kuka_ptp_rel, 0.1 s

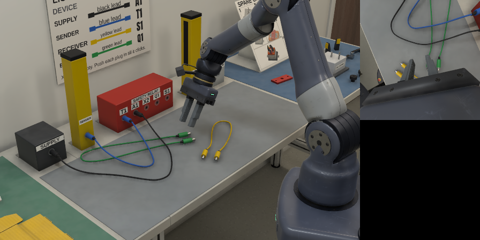R joints 37 37 90 33 57 -109, 477 -185 894, 27 36 -89, 80 -60 0, 31. Torso joints 455. Base. Camera 147 1142 1660, 23 -84 -49, -97 -25 -1

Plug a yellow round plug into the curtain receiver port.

PTP_REL {A1 0.08, A2 0.42, A3 0.18, A4 -0.58, A5 1.23, A6 -3.31}
